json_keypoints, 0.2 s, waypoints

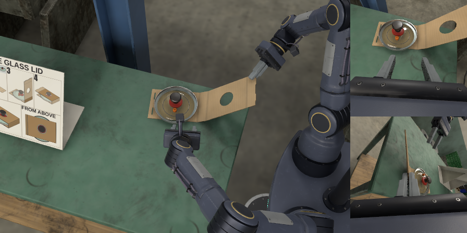R 334 -315 137, 40 81 -43, 60 12 79, 2. L 506 -46 126, 16 -75 -64, -98 -21 0, 55. Camera 290 665 1394, 17 -50 -85, -95 -30 -1
{"right": {"points": [285.3, -412.2, 188.4, 327.3, -316.8, 128.1, 340.4, -314.1, 145.3]}, "left": {"points": [486.5, 44.1, 202.3, 468.9, -54.0, 125.6, 542.2, -38.4, 125.4]}}

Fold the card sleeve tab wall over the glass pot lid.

{"right": {"points": [322.4, -404.1, 230.4, 353.3, -310.8, 160.9, 367.9, -307.8, 174.3]}, "left": {"points": [486.5, 43.9, 202.3, 468.9, -54.1, 125.5, 542.3, -38.5, 125.4]}}
